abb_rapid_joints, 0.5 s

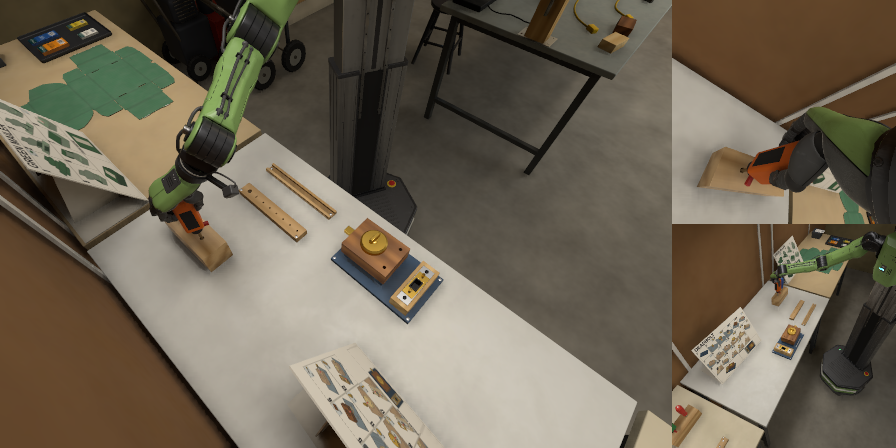R joints 24 45 55 -81 55, 420 -651 198, -30 -5 -95, 17 -99 0, 36, tips 16 20 124, 21 71 125, 4 71 125, -13 71 121. Torso joints 936. Base. Camera 928 -480 806, -51 18 -84, 32 95 1
MoveAbsJ [24.1,44.8,55.3,-81.4,54.6], vmax, fine, tool0;
g_MoveTo 35.9;
Set_thumb [16.0,20.3,124.4];
Set_index [20.5,71.2,125.3];
Set_middle [4.4,71.2,125.0];
Set_ring [-12.6,70.6,121.5];
Set_torso [935.6];
Set_base [0.0,0.0,0.0];

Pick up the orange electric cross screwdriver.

MoveAbsJ [25.9,46.3,57.9,-88.0,55.8], vmax, fine, tool0;
g_MoveTo 20.8;
Set_thumb [16.4,56.7,112.2];
Set_index [20.1,49.6,119.0];
Set_middle [4.8,60.8,121.8];
Set_ring [-12.6,64.7,120.1];
